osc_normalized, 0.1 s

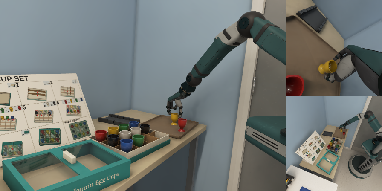R 655 284 63, 11 -14 -98, 79 62 0, 35, tips 15 12 124, 15 81 125, 7 43 74. Base. Camera -521 615 354, 98 -13 -16, -12 -99 6

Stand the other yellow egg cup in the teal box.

[0.000, 0.000, 0.000, 0.000, 0.000, 0.000, 0.42, 0.000, 0.015, 0.000, 0.000, -0.016, 0.000, 0.000, 0.000, 0.000, 0.000, 0.000, 0.000]
